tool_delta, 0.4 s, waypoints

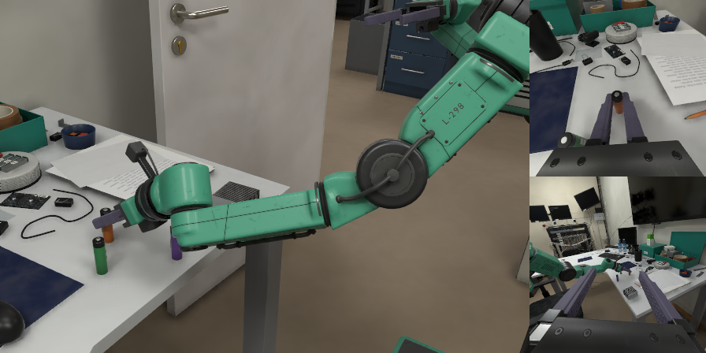R 246 203 1057, -81 7 -59, -56 22 80, 80. L -256 505 782, -69 55 46, 55 0 83, 17. Camera 550, 2 47 88, 100 -4 0

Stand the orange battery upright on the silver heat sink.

R500499500500500500500 L524507481499501500483
